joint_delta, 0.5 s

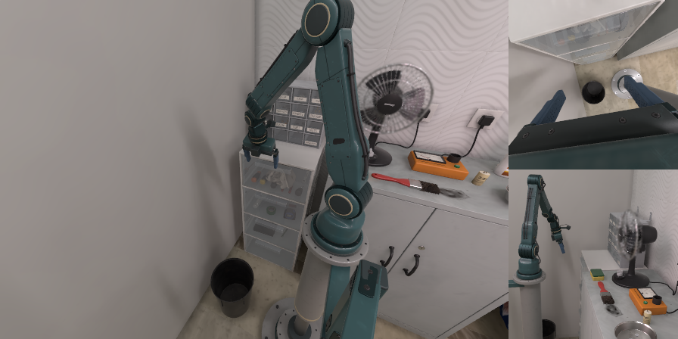R joints 20 17 128 19 28 60, 311 -200 295, 0 -31 -95, -100 0 0, 109. Camera 57 420 719, 35 -75 -57, -91 -42 0

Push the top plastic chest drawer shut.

done
